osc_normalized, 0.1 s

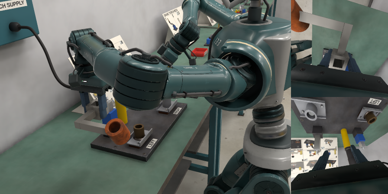R 379 -22 1077, 63 21 -75, -33 95 0, 69. L 411 329 1082, 0 0 -100, 100 -2 0, 45. Base. Camera -48 914 1460, 41 -81 -42, -91 -42 -7

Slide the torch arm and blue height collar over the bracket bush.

[0.009, 0.115, -0.020, 0.003, -0.015, -0.060, -0.26, 0.000, 0.000, 0.000, 0.000, 0.000, 0.000, 0.36, 0.000, 0.000, 0.000]
